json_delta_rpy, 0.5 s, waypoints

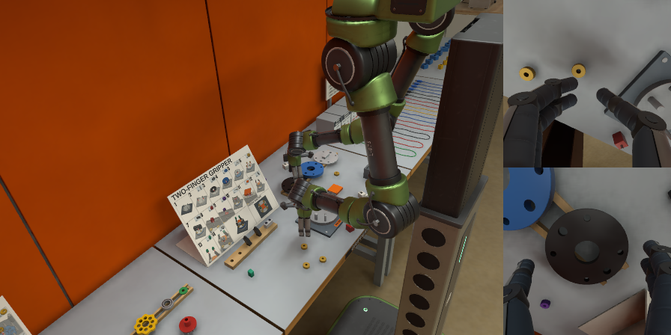R 542 -160 855, 0 0 -100, -77 64 0, 126, tips 0 -75 146, 12 74 147, -12 74 147. L 306 112 884, 0 -1 -100, 49 -87 1, 22, tips 0 20 145, 12 -19 146, -12 -19 147. Base. Camera -292 983 1883, 57 -60 -56, -76 -64 -10

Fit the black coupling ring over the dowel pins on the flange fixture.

{"right": {"position": {"x": 0.5, "y": 0.1, "z": 0.0}, "rotation": {"roll": 0.0, "pitch": -0.1, "yaw": -0.1}, "thumb": {"thumb_x": 0.0, "thumb_y": 0.2, "thumb_z": 0.1}, "index": {"index_x": 0.0, "index_y": -0.2, "index_z": 0.1}, "middle": {"middle_x": 0.0, "middle_y": -0.2, "middle_z": 0.1}}, "left": {"position": {"x": -1.8, "y": 14.0, "z": -8.8}, "rotation": {"roll": 0.2, "pitch": 0.2, "yaw": 1.0}, "thumb": {"thumb_x": 0.0, "thumb_y": -0.2, "thumb_z": 0.0}, "index": {"index_x": 0.0, "index_y": -0.5, "index_z": 0.0}, "middle": {"middle_x": 0.0, "middle_y": -0.5, "middle_z": 0.0}}, "base": {"forward": 0.1, "left": 0.1, "turn_left": 0.0}}
